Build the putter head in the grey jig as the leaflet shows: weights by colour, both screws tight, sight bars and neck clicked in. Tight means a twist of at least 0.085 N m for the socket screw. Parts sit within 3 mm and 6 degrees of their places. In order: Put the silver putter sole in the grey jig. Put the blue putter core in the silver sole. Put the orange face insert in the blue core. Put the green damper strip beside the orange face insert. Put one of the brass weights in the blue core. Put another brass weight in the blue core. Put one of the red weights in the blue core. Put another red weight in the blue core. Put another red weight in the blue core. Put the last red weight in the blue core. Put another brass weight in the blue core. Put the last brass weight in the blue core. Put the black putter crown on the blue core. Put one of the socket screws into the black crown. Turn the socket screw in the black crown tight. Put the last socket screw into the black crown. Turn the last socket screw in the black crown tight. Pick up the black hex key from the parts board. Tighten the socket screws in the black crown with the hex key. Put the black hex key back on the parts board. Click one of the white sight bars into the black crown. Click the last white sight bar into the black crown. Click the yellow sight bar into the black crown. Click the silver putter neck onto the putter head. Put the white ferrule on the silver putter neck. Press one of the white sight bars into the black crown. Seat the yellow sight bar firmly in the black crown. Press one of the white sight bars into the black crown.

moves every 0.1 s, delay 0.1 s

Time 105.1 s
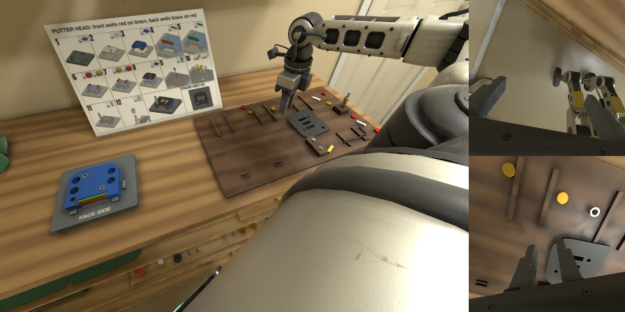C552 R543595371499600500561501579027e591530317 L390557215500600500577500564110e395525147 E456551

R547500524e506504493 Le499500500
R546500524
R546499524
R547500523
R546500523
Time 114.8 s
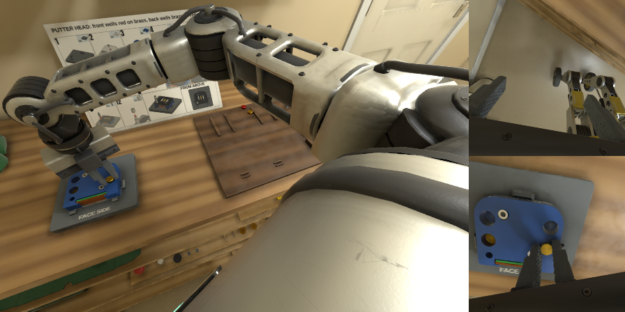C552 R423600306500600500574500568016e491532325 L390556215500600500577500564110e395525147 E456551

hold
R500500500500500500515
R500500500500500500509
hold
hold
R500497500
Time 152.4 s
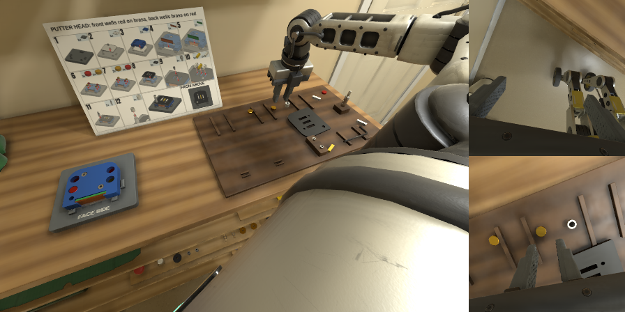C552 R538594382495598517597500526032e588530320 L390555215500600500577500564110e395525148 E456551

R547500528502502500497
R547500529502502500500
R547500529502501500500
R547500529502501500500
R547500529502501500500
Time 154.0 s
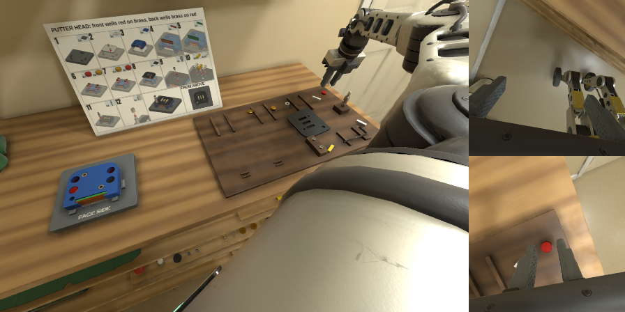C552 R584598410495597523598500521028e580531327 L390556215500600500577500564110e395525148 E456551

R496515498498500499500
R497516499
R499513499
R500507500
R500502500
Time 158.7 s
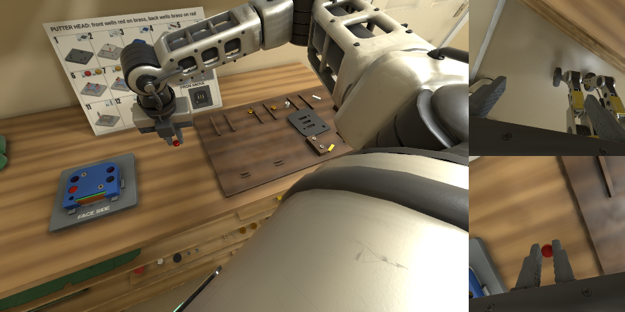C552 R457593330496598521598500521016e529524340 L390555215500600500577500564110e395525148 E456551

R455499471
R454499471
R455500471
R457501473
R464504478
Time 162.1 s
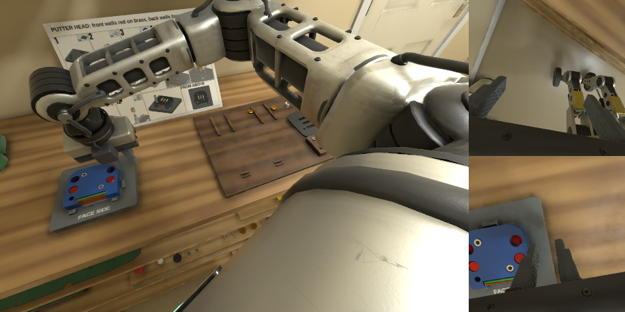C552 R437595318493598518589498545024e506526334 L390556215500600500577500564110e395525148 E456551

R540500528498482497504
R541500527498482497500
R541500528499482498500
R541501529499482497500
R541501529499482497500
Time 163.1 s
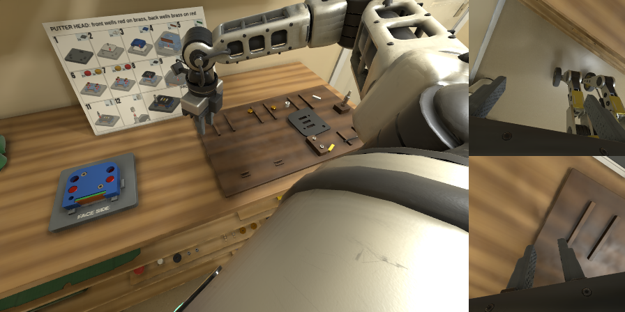C552 R479594348492599509543495590031e552525339 L390555215500600500577500564110e395525148 E456551

R541500528499482497500
R541500528499482497500
R541500529499482497500
R541500529499482498500
R541500529499481498500
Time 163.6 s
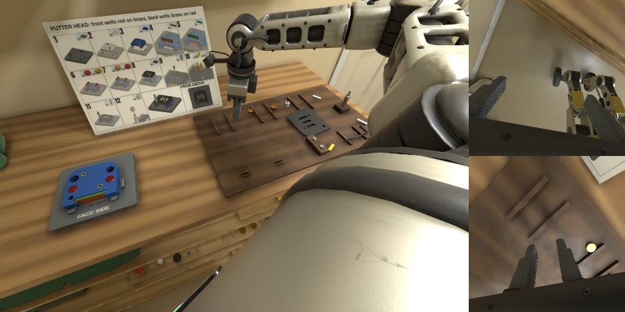C552 R502594363495600504511496599028e569527333 L390555215500600500577500564110e394525148 E456551

R541500529499481497500
R541500528499482497504
R541500528499482497500
R538502526499483498500e504499496
R531505521499485498497e500498499
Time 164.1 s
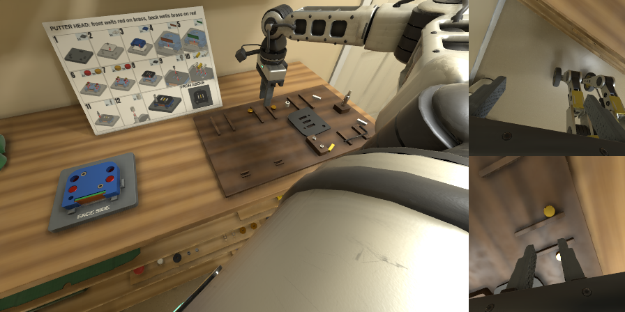C552 R526595380498600500474499596032e577529329 L390555215500600500577500564110e394525148 E456551

R520507514500488498500
R509509507500493499500
R503508503500497499500
hold
hold
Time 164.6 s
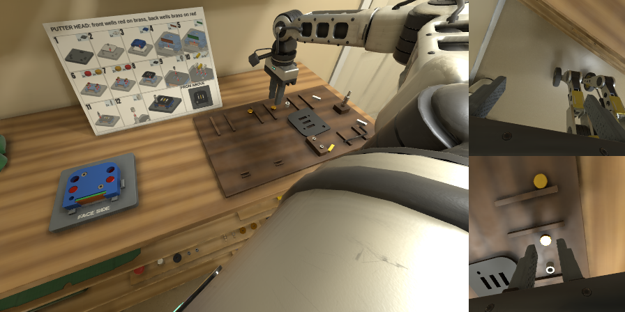C552 R532598384500600499462501593029e576529329 L390555215500600500577500564110e395525148 E456551

hold
hold
R500507499
R501515498
R501517499
R500513500
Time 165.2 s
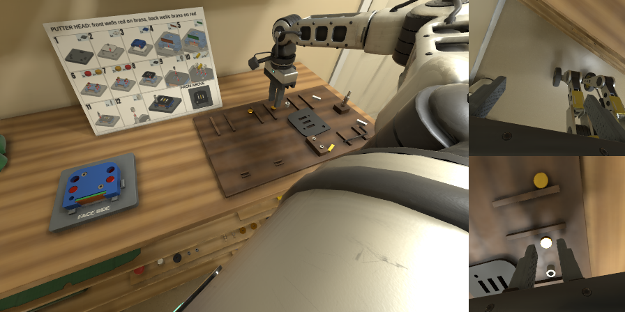C552 R532601384500600500462501593029e576530329 L390555215500600500577500564110e395525148 E456551

R500507500
hold
hold
R500500500500500500472
hold
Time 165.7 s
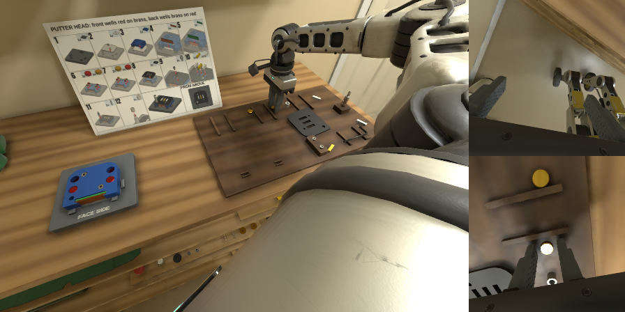C552 R532605384500600500462501593028e575530330 L390555215500600500577500564110e395525148 E456551

hold
hold
hold
R500495500
R500491500
R500493500
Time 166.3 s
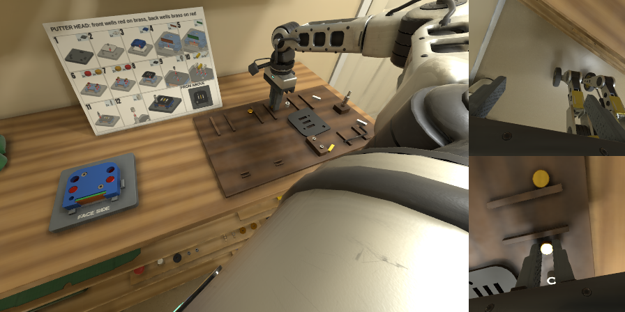C552 R532604384500600500462501593016e575530330 L390555215500600500577500564110e395525148 E456551

hold
hold
R500495500
R498488499
R491481495
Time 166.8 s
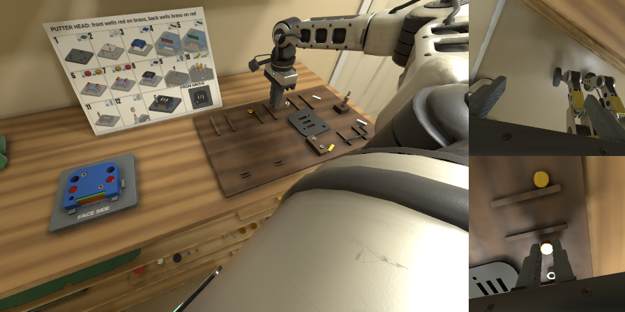C552 R532600384500600500462500593016e576530329 L390555215500600500577500564110e395525148 E456551

R482477490
R469484482
R459493476
R454499473e484495508
R454499472e481494510
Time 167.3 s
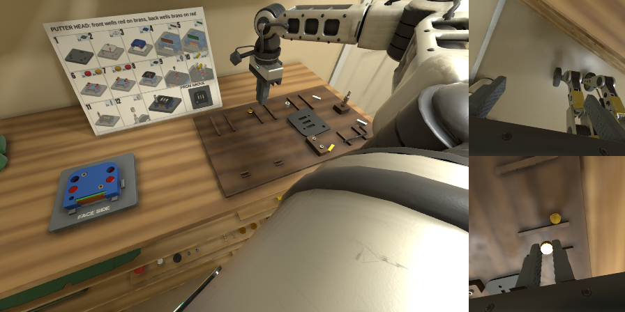C552 R517593375501600500462500593016e574528331 L390555215500600500577500564110e395525148 E456551

R454499472e477495511
R454500473
R454500473
R454500473
R454500473
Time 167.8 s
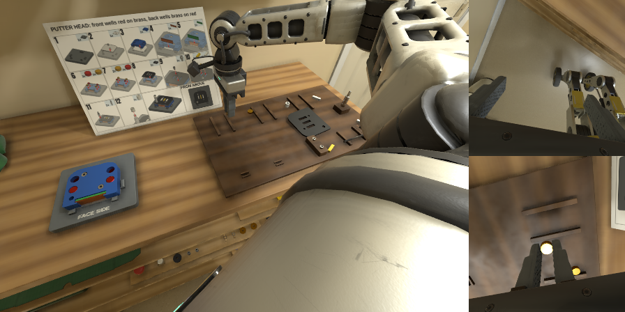C552 R492593360501600500462501593016e560526337 L390556215500600500577500564110e395525148 E456551

R454500472500499501500
R454500472e460496506
R453499473e456496504
R453499473e456497501
R454500473e454498498
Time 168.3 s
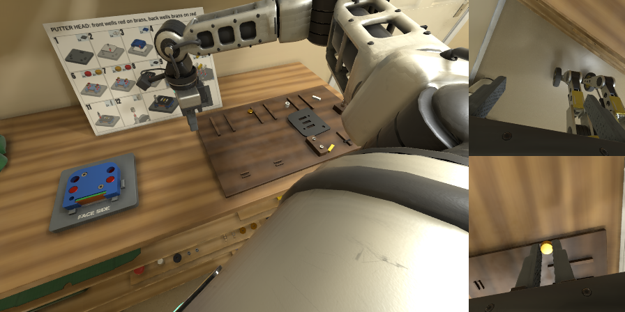C552 R466593345500600500461500592016e539525340 L390556215500600500577500564110e395525148 E456551

R454500474
R454500474
R454500473
R454500473
R455500472
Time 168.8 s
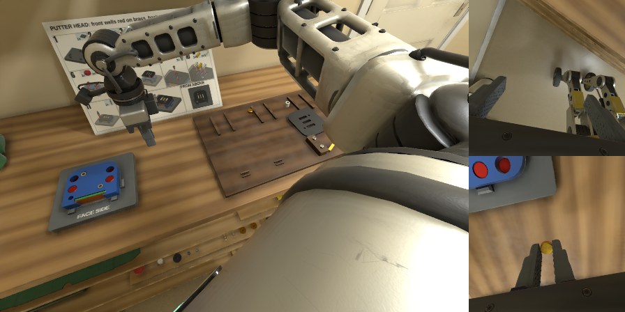C552 R441593330500600499462501592016e514524337 L390555215500600500577500564110e394525148 E456551

R454499472
R454499473
R455500473
R455500473
R456499475
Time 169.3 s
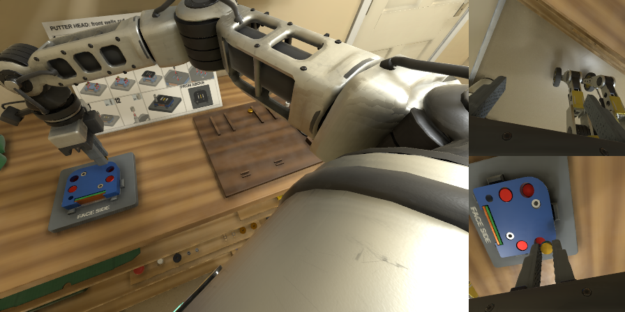C552 R413593313500600499462501592016e484528319 L390555215500600500577500564110e394525148 E456551

R464503479
R474507485
R486510494
R495511499
R500507501
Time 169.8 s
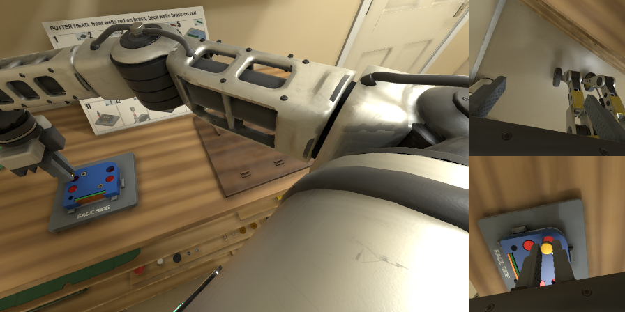C552 R402596306500600499462501592016e473531306 L390555215500600500577500564110e394525148 E456551

hold
hold
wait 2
R499502501
R499505502
R499506501
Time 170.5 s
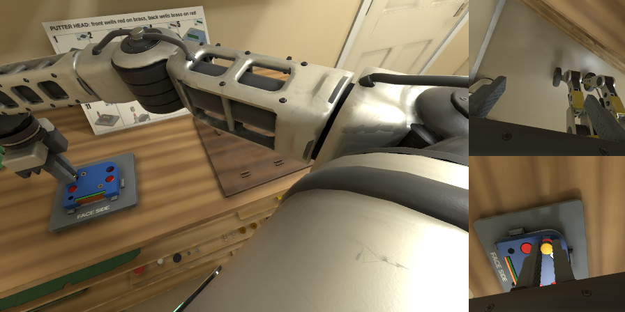C552 R401598307500600500461500592016e473533305 L390555215500600500577500564110e394525148 E456551

R500505500
hold
R500501500
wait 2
R500501500500500500515
R500500500500500500508
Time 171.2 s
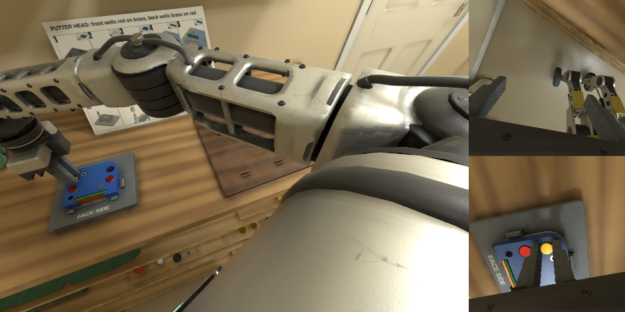C552 R401599307500600500461500592016e473534305 L390555215500600500577500564110e394525148 E456551

hold
hold
R500498500
R500493500
R506488504
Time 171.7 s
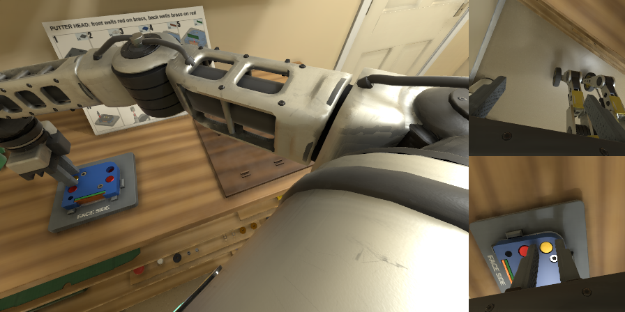C552 R401598307500600500461500592024e473533305 L390555215500600500577500564110e394525148 E456551

R517487511
R529491520
R538496525
R543499528
R544499529
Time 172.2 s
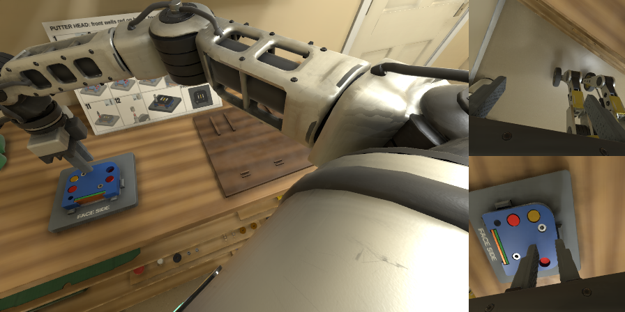C552 R415594316499600500461500592024e489528323 L390555215500600500577500564110e395525148 E456551

R544500529500500499505e541492528
R544500529e542492524
R543500529500500500497
R544502529
R544501530499500499500
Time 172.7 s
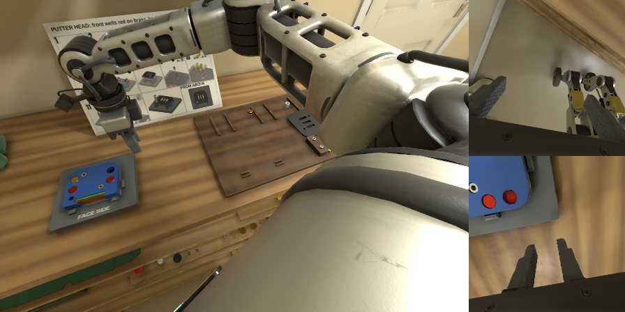C552 R436594330499600500462499592027e508526335 L390556215500600500577500564110e395525148 E456551

R543500530
R543500529
R543500528
R544499528500500500504
R544499528
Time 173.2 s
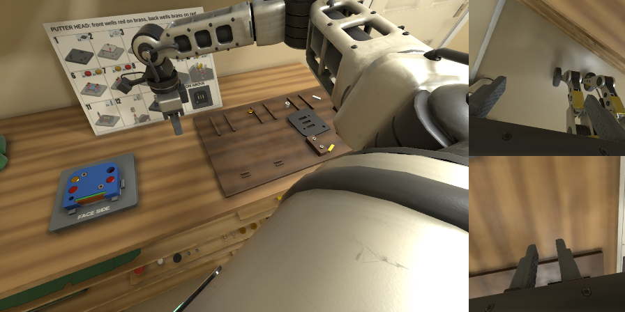C552 R460594346500600500461500592026e531526340 L390556215500600500577500564110e395525148 E456551

R544500528e536498498
R544501528500500499497
R543501528
R543501529
R543500529
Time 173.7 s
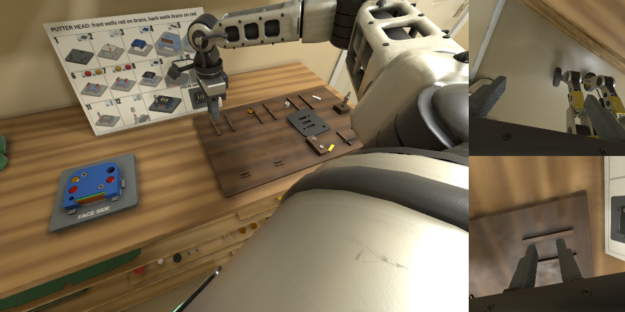C552 R487595363500600499461500592027e555526338 L390556215500600500577500564110e395525148 E456551

R543500528
R541501526
R536504523500501500505
R525507517
R512510509501500500497
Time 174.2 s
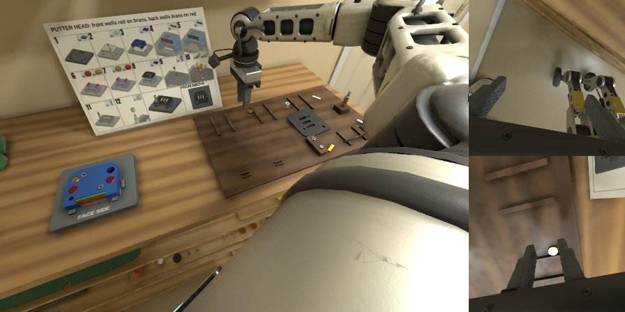C552 R506595376500600499462501592032e565528335 L390556215500600500577500564110e395525148 E456551

R504508503
R501504500
hold
hold
hold
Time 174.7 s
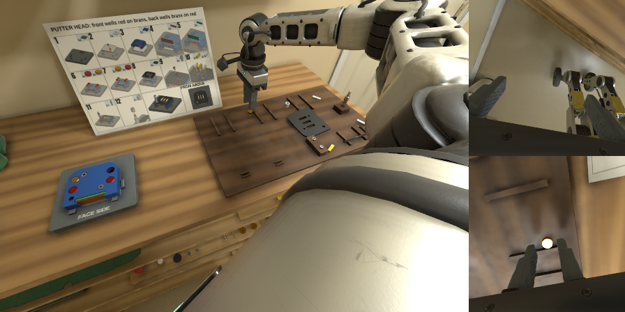C552 R510598378500600500462500592029e566529335 L390556215500600500577500564110e395525148 E456551

hold
R500507500
R501515500
R501517500
R500514499
R500508499
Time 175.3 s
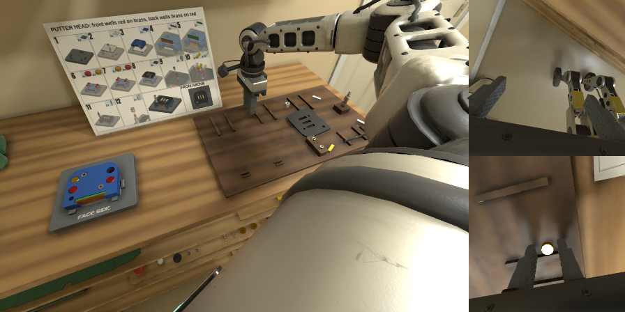C552 R510605378500600500462500592029e565531335 L390556215500600500577500564110e395525148 E456551

hold
hold
R501500500500500500471
hold
hold
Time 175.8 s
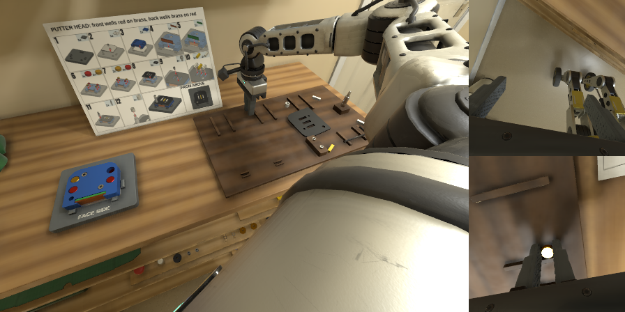C552 R510605378500600500462500592016e565531335 L390556215500600500577500564110e395525148 E456551

R500500500
R500499500
R500495500e499495501 Le500500501
R500491500
R500493500
R500498500
hold
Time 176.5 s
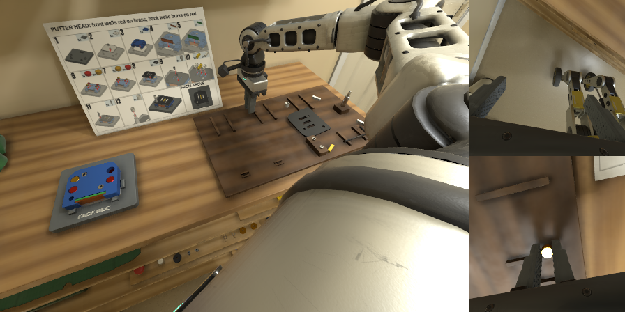C552 R510603378500600500462500592016e565529335 L390556215500600500577500564110e395525148 E456551

hold
hold
R500495500
R498489499
R492480495
R484476489
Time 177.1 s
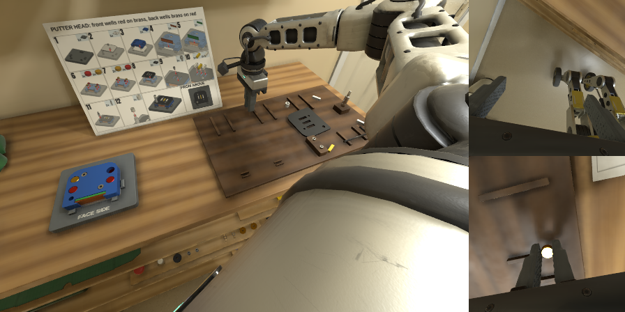C552 R509600378500600500462500592016e566528335 L390556215500600500577500564110e395525148 E456551

R473483480
R463493473
R458498470
R458500470
R458501470499500500500e469496508
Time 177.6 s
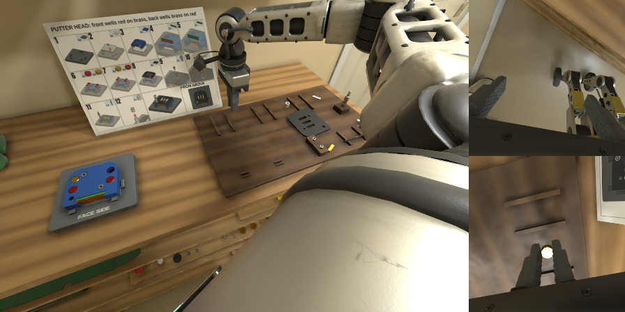C552 R494593367500600500462500592016e559527337 L390556215500600500577500564110e395525148 E456551

R457501471e467496507
R456500471e464497506
R457500470e463498504
R458499470e462498502
R459499470e462500500
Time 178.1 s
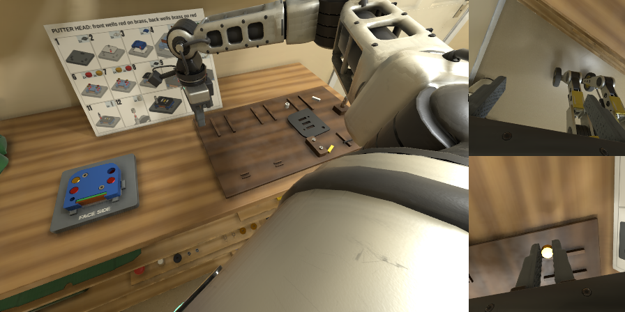C552 R468594349500600500462500592016e536525341 L390556215500600500577500564110e395525148 E456551

R459499470e461499497 Le499502500
R459501469e460500495
R458500470e458500492
R457500470
R457500470
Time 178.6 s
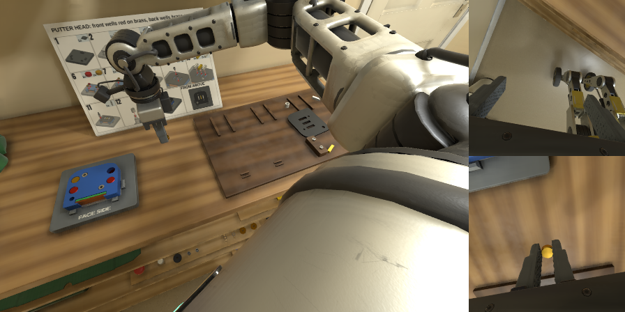C552 R446594332500600500462501592016e514525337 L390556215500600500577500564110e394525148 E456551

R458499470
R459499471
R461501472
R468505477
R477507484
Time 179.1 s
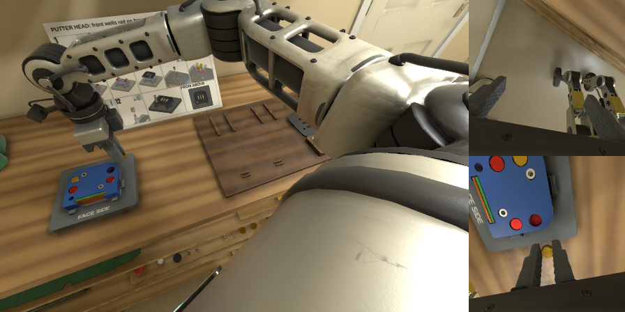C552 R425594317500600499462501592016e495526328 L390556215500600500577500564110e395525148 E456551

R488509492
R496510497
R500507500
hold
hold
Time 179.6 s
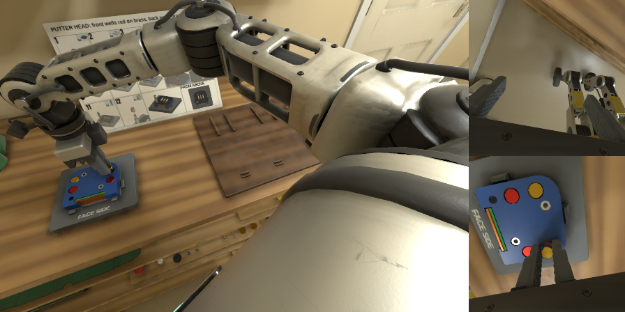C552 R419598313500600499462500592016e489530324 L390556215500600500577500564110e395525148 E456551

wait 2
R500501500
R499503500
R499504500
R500504500
hold
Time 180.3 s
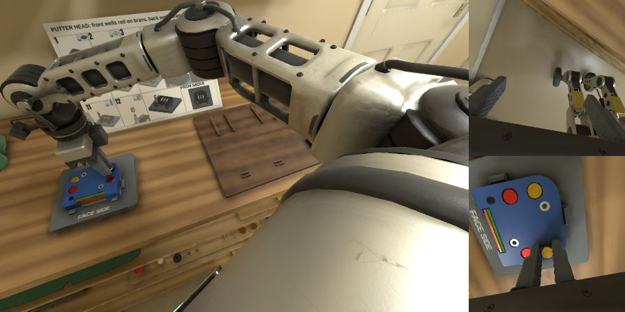C552 R419599313500600499462500592016e489530323 L390556215500600500577500564110e395525148 E456551

R500501500
hold
hold
R500500500500500500514
R500500500500500500509
hold
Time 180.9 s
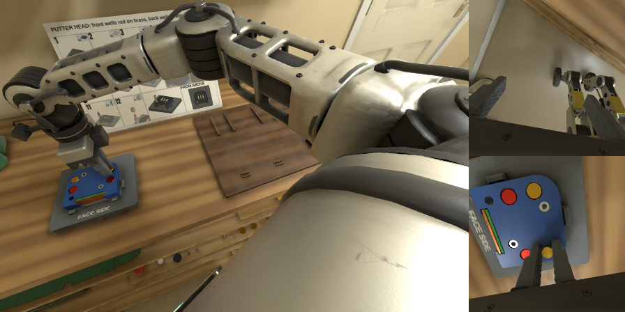C552 R419600313500600499462500592030e489530323 L390556215500600500577500564110e395525148 E456551

hold
hold
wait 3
R500494500
R502489501500498500500
R514488505501494500500
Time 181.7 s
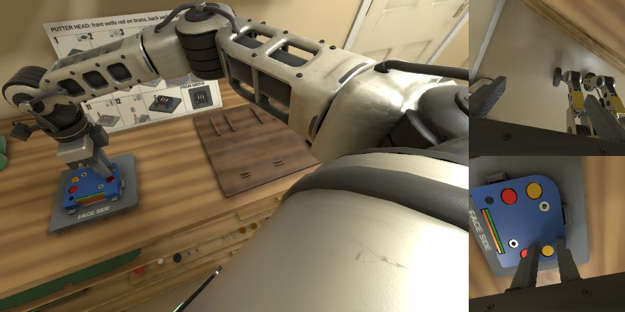C552 R419598313500600499461500592025e489529324 L390556215500600500577500564110e395525148 E456551

R527490510501489500500
R540494515500485500500
R547499517500483499500
R551500518501483499500
R552500518501483499500e549494518
